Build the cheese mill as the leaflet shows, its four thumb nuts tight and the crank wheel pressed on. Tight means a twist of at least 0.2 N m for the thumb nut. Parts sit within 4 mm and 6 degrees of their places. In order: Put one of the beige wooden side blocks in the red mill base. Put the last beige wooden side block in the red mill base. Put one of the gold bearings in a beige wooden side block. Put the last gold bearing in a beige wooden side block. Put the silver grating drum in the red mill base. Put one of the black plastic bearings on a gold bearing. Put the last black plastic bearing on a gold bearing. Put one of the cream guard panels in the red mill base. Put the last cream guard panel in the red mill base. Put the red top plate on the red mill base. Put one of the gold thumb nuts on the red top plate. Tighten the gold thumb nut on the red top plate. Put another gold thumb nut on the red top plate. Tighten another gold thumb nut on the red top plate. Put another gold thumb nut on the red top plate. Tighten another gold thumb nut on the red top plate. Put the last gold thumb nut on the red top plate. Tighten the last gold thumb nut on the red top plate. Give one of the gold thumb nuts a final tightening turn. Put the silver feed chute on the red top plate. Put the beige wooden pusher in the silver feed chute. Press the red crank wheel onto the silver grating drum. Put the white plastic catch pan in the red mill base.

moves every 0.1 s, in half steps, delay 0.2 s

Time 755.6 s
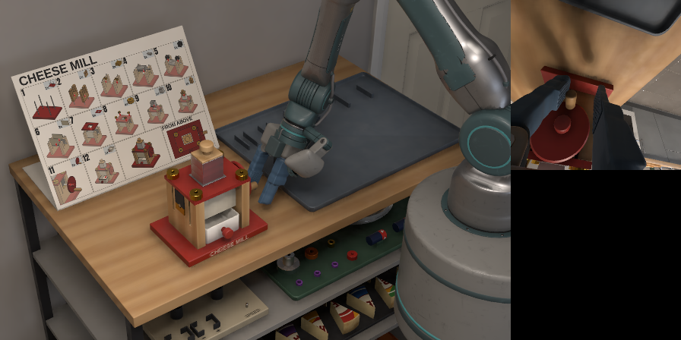C536 R508779605462588471560500420042e558632605

R506476512
R516462515
R522452517
R524448518
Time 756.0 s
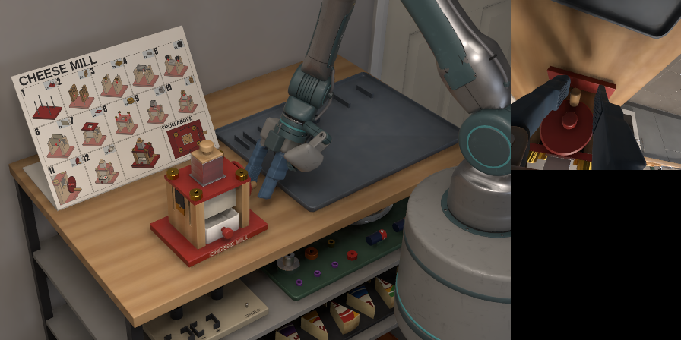C536 R509775607462588471560500420042e561629604

R524448518
R525450516
R525450516500500500540
R528452516500500500540
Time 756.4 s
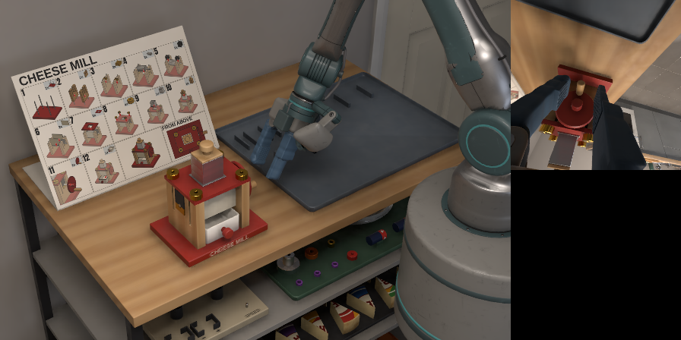C536 R513764611462588471560500420042e571623602

R531454516500500500540
R535456514500500500540
R536456515500500500510
R538456516
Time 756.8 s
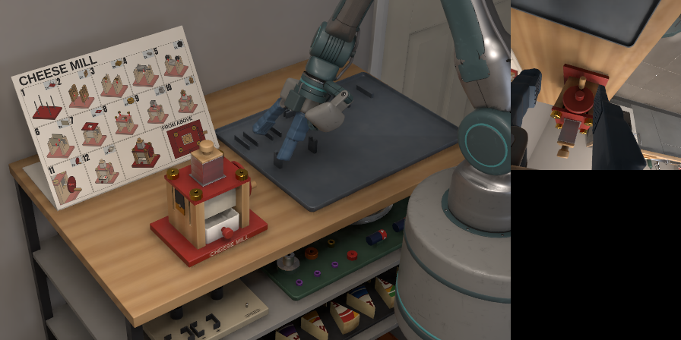C536 R519755615462588472560500420083e580617598

R536458515
R530464510
R521474506
R510486503
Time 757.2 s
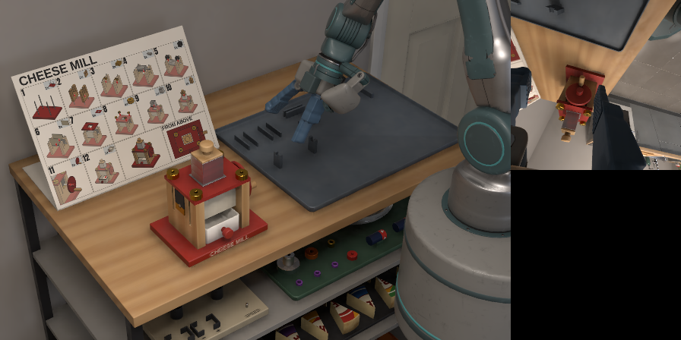C536 R526747618461588472560500420090e588613594

hold
R500498500
hold
hold
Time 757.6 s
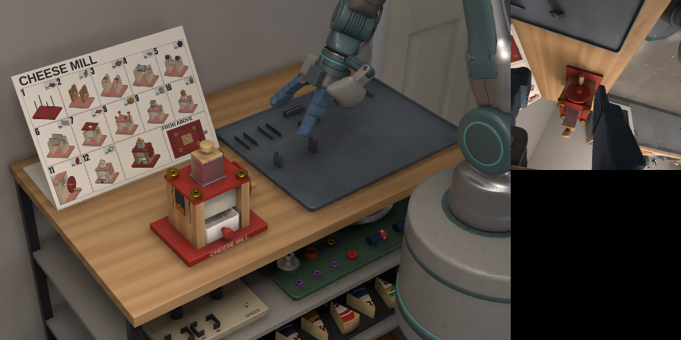C536 R528745618462588472560500420090e589612593

hold
hold
hold
hold
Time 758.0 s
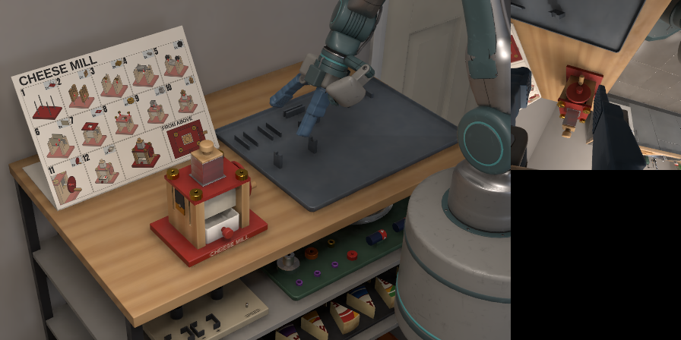C536 R527745618462588471560500420090e589612593

hold
hold
hold
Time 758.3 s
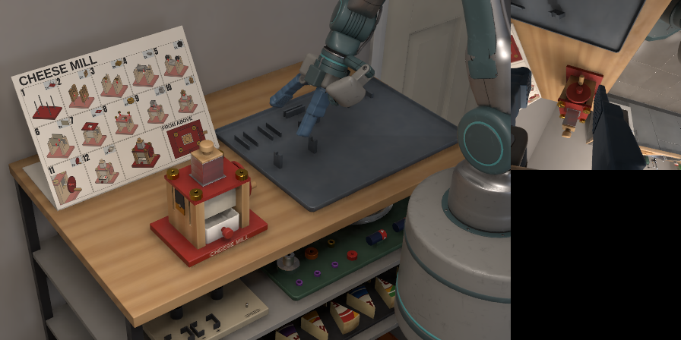C536 R527745618462588471560500420090e589612593

hold
hold
hold
hold
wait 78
done
